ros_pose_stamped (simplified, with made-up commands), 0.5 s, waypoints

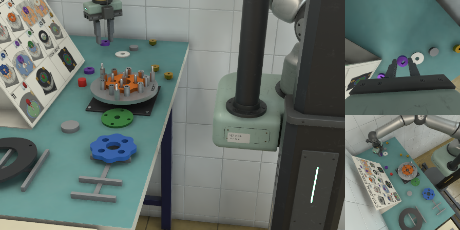R 406 599 60, 0 0 -100, 64 -77 0, 31. Camera -1028 182 614, 86 12 -49, 14 -99 1
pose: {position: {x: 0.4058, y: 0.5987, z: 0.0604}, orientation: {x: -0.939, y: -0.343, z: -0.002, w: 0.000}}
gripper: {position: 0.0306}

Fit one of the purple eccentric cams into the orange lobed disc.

pose: {position: {x: 0.2867, y: 0.5446, z: 0.0956}, orientation: {x: -0.999, y: -0.034, z: 0.002, w: 0.000}}
gripper: {position: 0.0000}
